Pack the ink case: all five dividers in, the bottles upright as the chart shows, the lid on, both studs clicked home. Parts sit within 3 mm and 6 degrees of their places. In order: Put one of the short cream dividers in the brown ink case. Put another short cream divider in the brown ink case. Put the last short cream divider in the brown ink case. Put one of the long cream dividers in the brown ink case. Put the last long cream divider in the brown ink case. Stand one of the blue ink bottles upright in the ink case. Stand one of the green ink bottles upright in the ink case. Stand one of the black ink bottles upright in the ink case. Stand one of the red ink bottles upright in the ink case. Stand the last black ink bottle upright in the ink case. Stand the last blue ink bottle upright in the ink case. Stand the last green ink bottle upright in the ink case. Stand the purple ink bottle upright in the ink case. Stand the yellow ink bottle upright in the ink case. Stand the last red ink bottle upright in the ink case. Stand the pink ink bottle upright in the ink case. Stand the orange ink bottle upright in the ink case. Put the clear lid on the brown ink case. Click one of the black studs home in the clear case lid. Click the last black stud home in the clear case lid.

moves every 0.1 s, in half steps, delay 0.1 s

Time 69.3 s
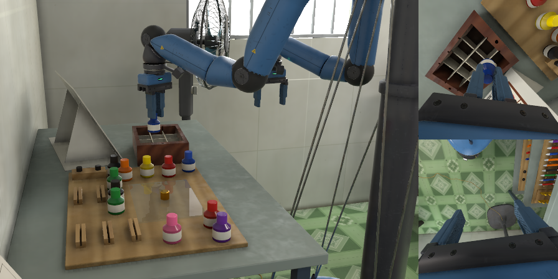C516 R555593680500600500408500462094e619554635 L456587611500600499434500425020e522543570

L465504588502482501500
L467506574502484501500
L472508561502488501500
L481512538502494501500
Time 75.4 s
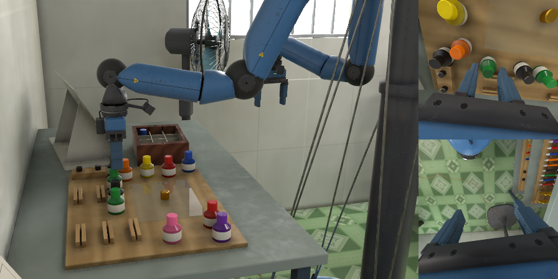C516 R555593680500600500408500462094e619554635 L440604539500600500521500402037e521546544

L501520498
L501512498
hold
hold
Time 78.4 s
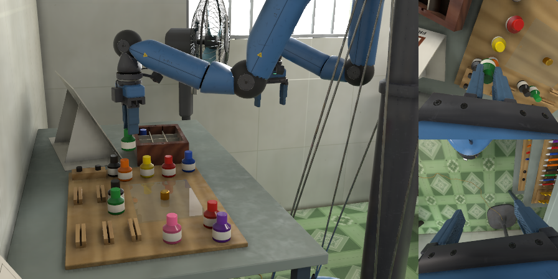C516 R555593680500600500408500462094e619554635 L447588568500600499556499417020e524547554

L517504590503464500500
L516502588500466500500
L518500589500466500500
L518498589502468501500
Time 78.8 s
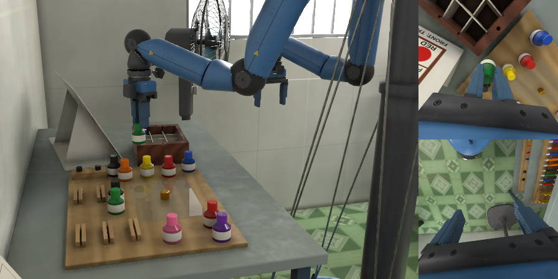C516 R555593680500600500408500462094e619554635 L451589588501600499576499435020e524546560

L516500578502474501500
L513506561500482500500
L506512536500490500500
L500516517
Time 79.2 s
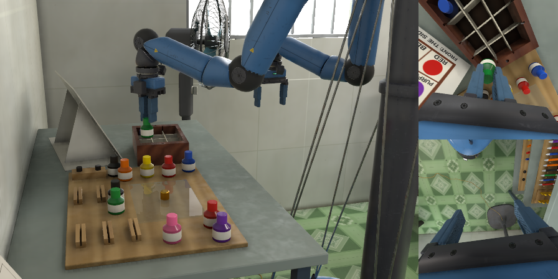C516 R555593680500600500408500462094e619554635 L454590601500600499584500446020e523545565

L499512504
hold
hold
L500498500
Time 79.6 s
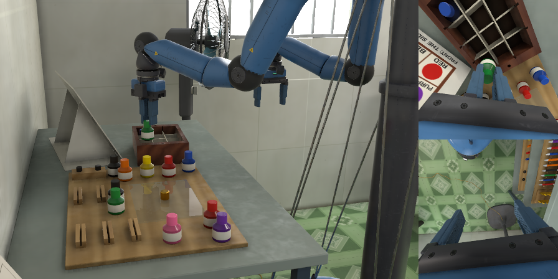C516 R555593680500600500408500462094e619554635 L454592602500600500584500446020e524545565

hold
L497502500
L494506501
L496520499
L500536500
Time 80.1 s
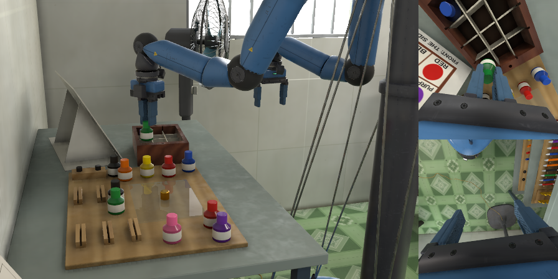C516 R555593680500600500408500462094e619554635 L453594602500600500584500446020e523545565

L503548500
L502552501
L499546502
L497536500502500501500
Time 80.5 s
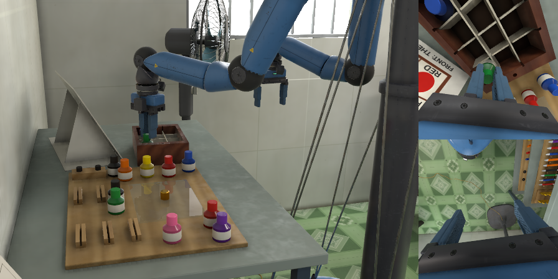C516 R555593680500600500408500462094e619554635 L453605602500600500584499446020e524545565

L498520499
hold
L500498500
hold
hold
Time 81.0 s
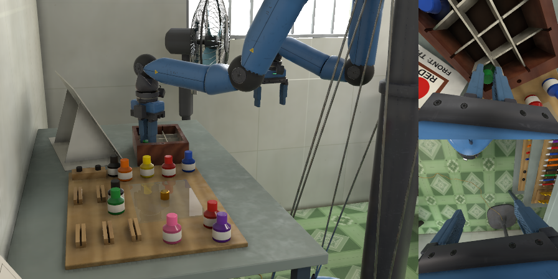C516 R555593680500600500408500462094e619554635 L453607602500600500584500446020e524545565

L503498500
L503500500500500500514
L503500500500500500507
hold
hold
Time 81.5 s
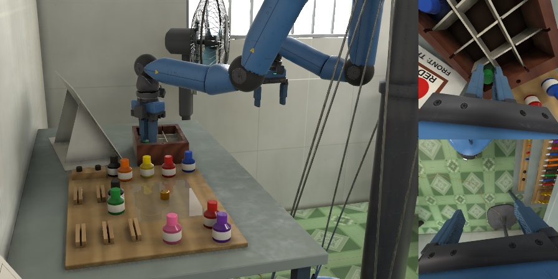C516 R555593680500600500408500462094e619554635 L453607602500600500584500446024e524545565

hold
hold
hold
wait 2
L500480500
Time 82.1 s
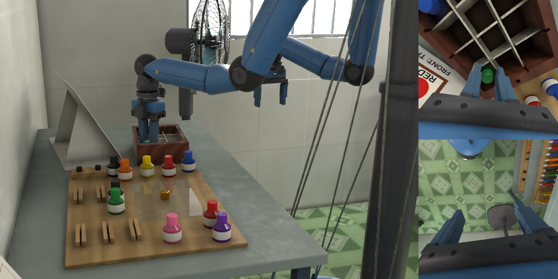C516 R555593680500600500408500462094e619554635 L453607602500600500584500446027e524545565

L500462497
L493460483
L482470463
L468482438
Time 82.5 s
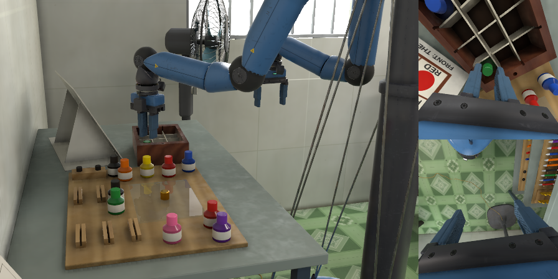C516 R555593680500600500408500462094e619554635 L452600599500600500584501446027e523545563

L459490419500500500510
L452496409
L447498409
L448500411
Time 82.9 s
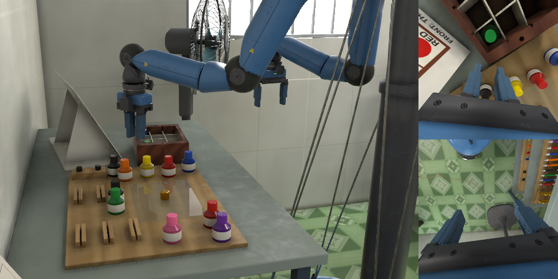C516 R555593680500600500408500462094e619554635 L443599581500600501584501446029e518544558

L453500418
L465504428
L474508443
L485514465
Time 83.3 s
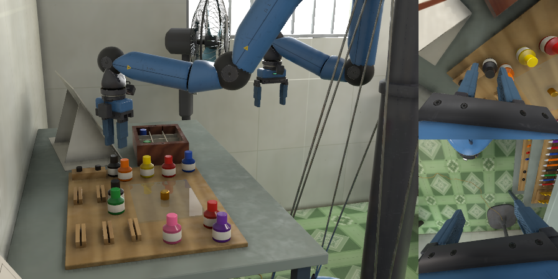C516 R555593680500600500408500462094e619554635 L433599564500600501584500446037e513542553

L493516483
L496512495
L500504500
hold
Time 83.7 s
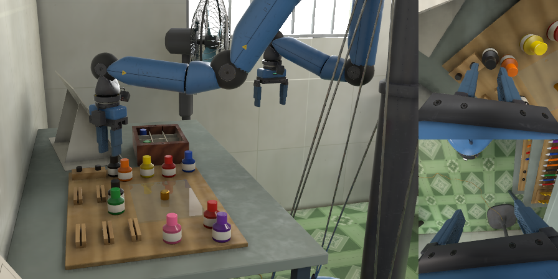C516 R555593680500600500408500462094e619554635 L432602561500600500584500446037e512541552

hold
L503510500
L504520498
L504522498
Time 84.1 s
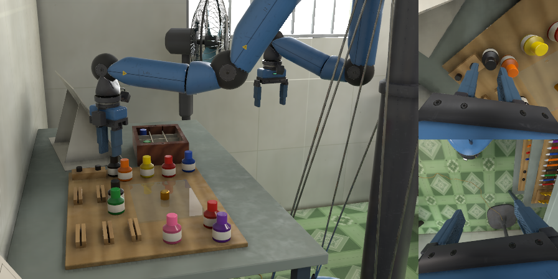C516 R555593680500600500408500462094e619554635 L432604561500600500584500446037e512542552

L503518500
L503510500
hold
hold
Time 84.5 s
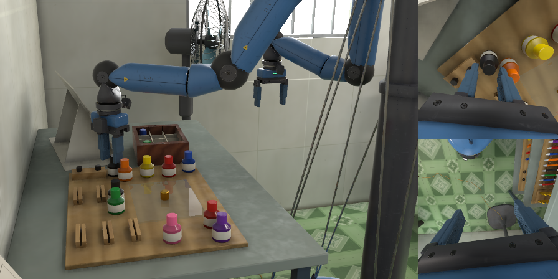C516 R555593680500600500408500462094e619554635 L433607561500600500584500446037e513542552

L502500501500500500463
hold
L500500500
hold
hold
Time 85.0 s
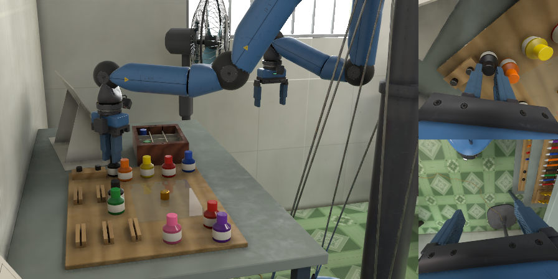C516 R555593680500600500408500462094e619554635 L433607561500600500584500446020e513542552

hold
L500496500
L500482500
L499464502
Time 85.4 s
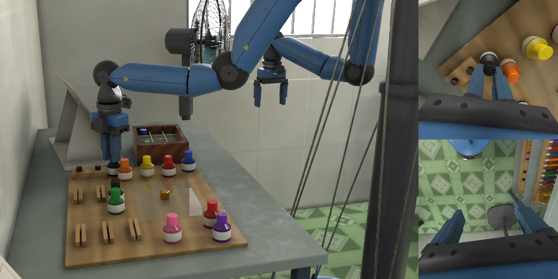C516 R555593680500600500408500462094e619554635 L433606561500600500584500446020e513542552

L499446502
L499434502
L500442500
L501458498
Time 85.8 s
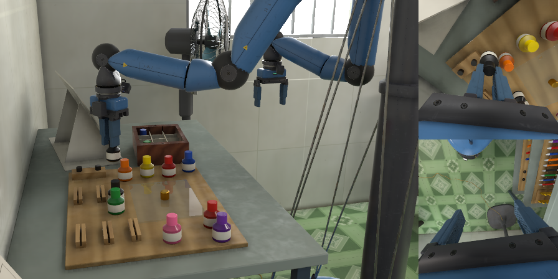C516 R555593680500600500408500462094e619554635 L432593561499600500584501446020e512542552

L500478497
L498492499
hold
hold
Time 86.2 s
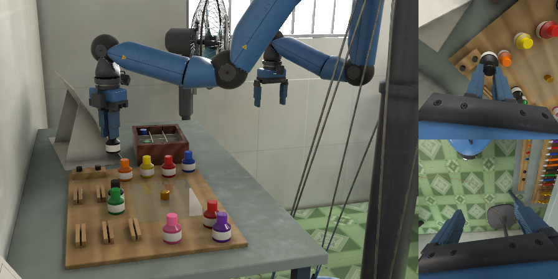C516 R555593680500600500408500462094e619554635 L432590561500600500584500446020e512541552

L511490520
L520484541
L530488565
L537494585
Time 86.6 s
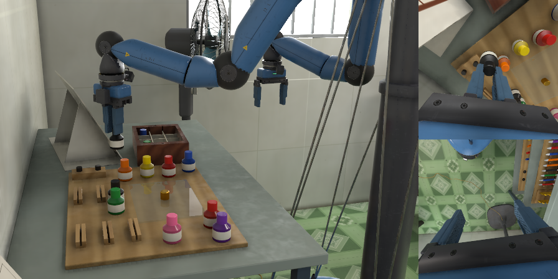C516 R555593680500600500408500462094e619554635 L436588569500600500584501446020e514542555

L542498596
L544498597
L541498598501500498500
L540498599
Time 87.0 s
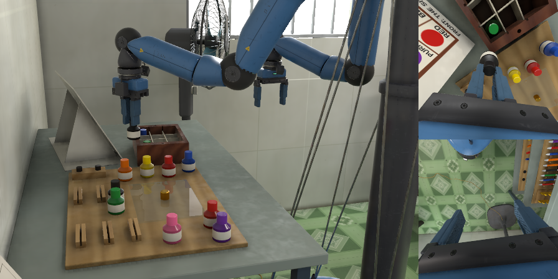C516 R555593680500600500408500462094e619554635 L445588591500600500584500446020e519543562

L540498599
L541498601
L542500596
L543504592
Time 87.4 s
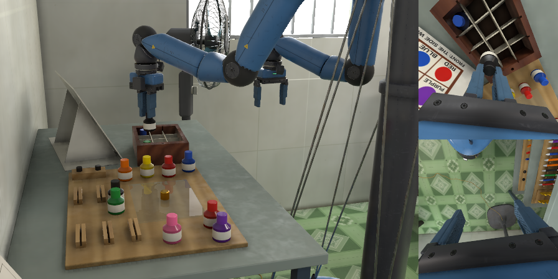C516 R555593680500600500408500462094e619554635 L454588613500600500584500446020e521542571

L542504586
L539500584
L534502573
L528506557
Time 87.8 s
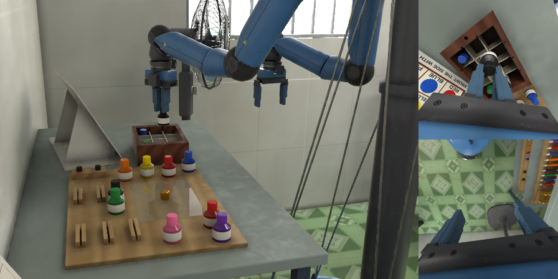C516 R555593680500600500408500462094e619554635 L463589631500600500584500446020e522540579

L519512536
L511516515
L505512503
hold
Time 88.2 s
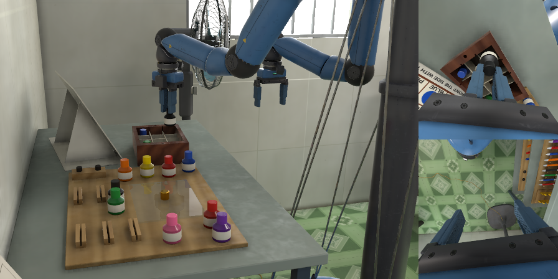C516 R555593680500600500408500462094e619554635 L466592636500600500584500446020e523539581

hold
hold
L500502497
L500508497
L500518497
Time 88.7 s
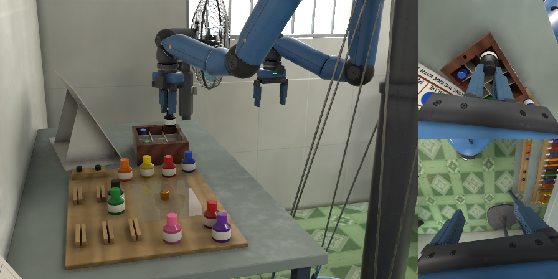C516 R555593680500600500408500462094e619554635 L465592636500600500584500446020e523540581

L498528499
L498534499
L500536500
L501540498
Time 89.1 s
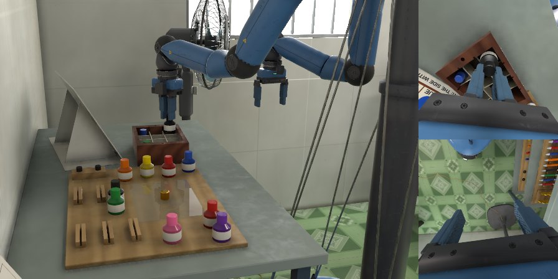C516 R555593680500600500408500462094e619554635 L465599635500600500584500446020e523540581

L498540499
L498534499
L498524499
L501512498
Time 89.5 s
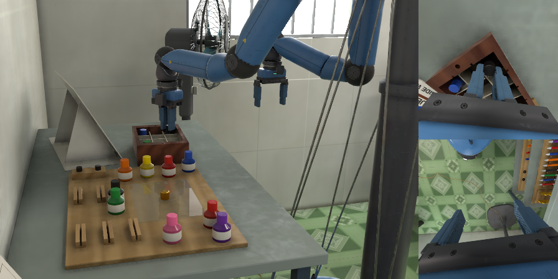C516 R555593680500600500408500462094e619554635 L465607635500600500584500446020e522539581

hold
hold
hold
L502500501
L502500504500500500515
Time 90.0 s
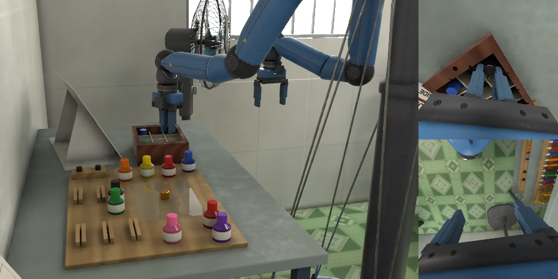C516 R555593680500600500408500462094e619554635 L465608635500600500584500446020e523540581

L502498504500500500507
hold
hold
hold
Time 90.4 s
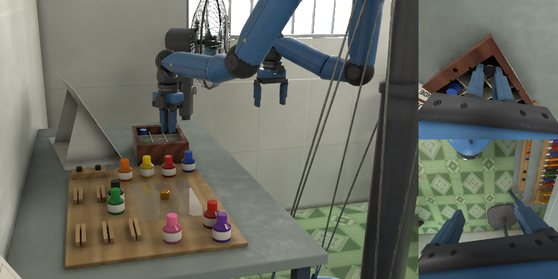C516 R555593680500600500408500462094e619554635 L465608636500600500584500446025e523539581

hold
hold
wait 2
L501480498
L502462494500502500500
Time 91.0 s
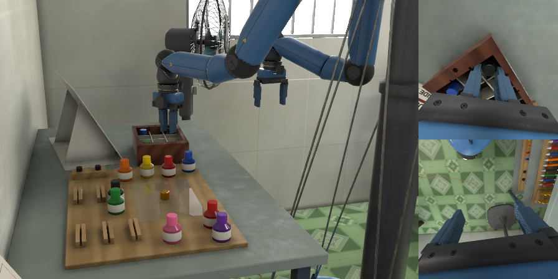C516 R555593680500600500408500462094e619554635 L466606635500600500584500446027e523540581

L502458480500504500500
L502466460500506500500
L501478430500508500500
L500488407500512500510
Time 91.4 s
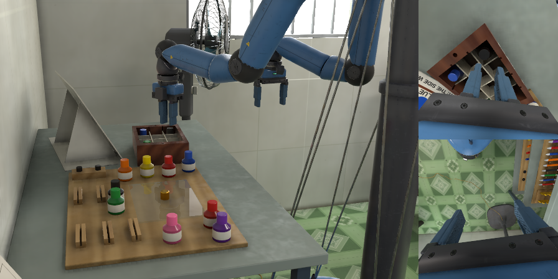C516 R555594680500600500408500462094e619554635 L466599627500600501582501443027e526544574

L500496397498514499500
L499498394498514499500
L504500395500516500500
L507500397500516500500
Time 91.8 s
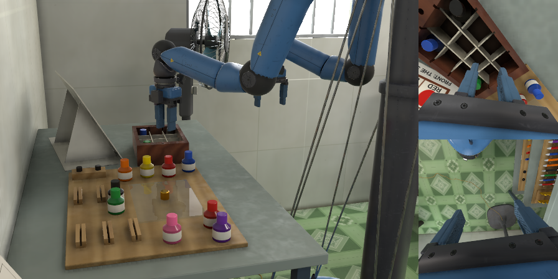C516 R555593680500600500408500462094e619554635 L466598604500600501575501434037e533549562

L508500395497516500500
L512500393497516500500
L516498391498516499500
L517498390498518499500
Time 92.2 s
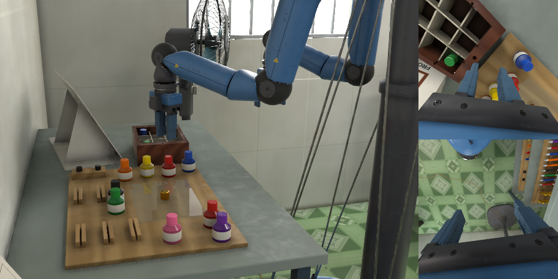C516 R555593680500600500408500462094e619554635 L468598580500600501566500425037e542552552

L519498391500518500500
L519498393500518500500
L520500396497518500500
L522502400497518500500
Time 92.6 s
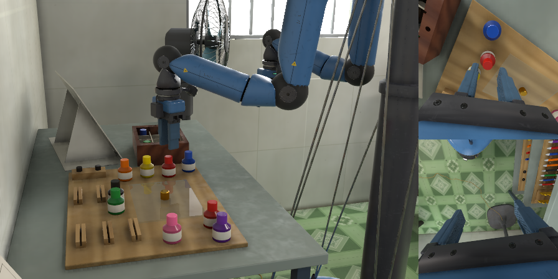C516 R555593680500600500408500462094e619554635 L472597557500600501555501417037e551554547

L525502403498518499500
L529502400498516499500
L532500400497516500500
L533498398497516500500
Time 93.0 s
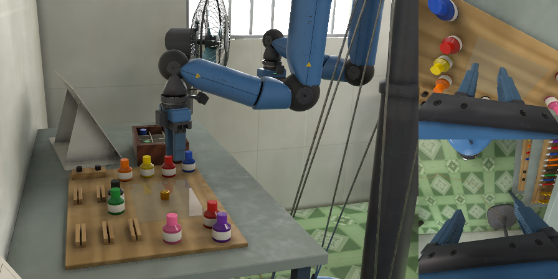C516 R555593680500600500408500462094e619554635 L479597536500600501544501410037e557554546

L536498398498516499500
L537500396498516499500
L537504396497516500500
L539506397497516500500
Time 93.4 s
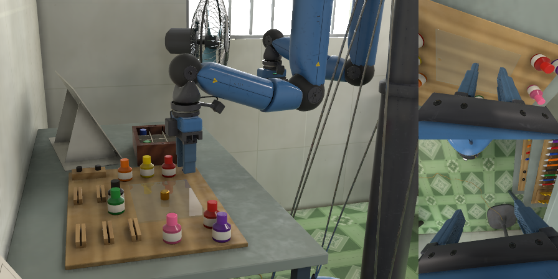C516 R555593680500600500408500462094e619554635 L487597513500600501533501405037e559554547

L539506403498514499500
L538504409498512499500
L534506421498510499500
L530510438498508499500
